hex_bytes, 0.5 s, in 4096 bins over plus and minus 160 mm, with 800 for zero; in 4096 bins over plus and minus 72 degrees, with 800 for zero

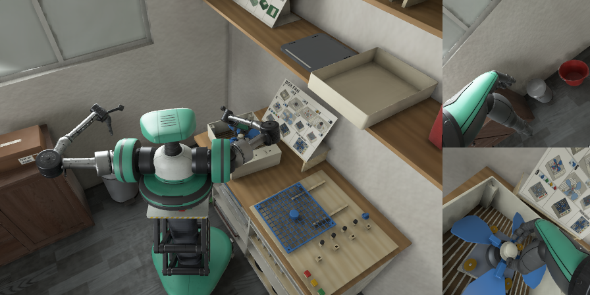R 114 1381 1356, -1 100 0, 92 1 40, 39, tips 14 20 124, 24 74 125, 6 74 125, -10 40 65, -21 39 59. L -611 1175 1213, 0 100 0, 42 0 -91, 96, tips 15 12 123, 21 -106 124, 4 -106 125, -13 -107 122, -28 -104 102. Base. Camera 2271, 0 74 67, 100 1 0

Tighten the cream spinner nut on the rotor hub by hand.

7FE7F37F97F87FA38C96A8008008008008008008008008007FE80080D800800800800800800800800800000800800800800800800800800800800800800800800800800800800
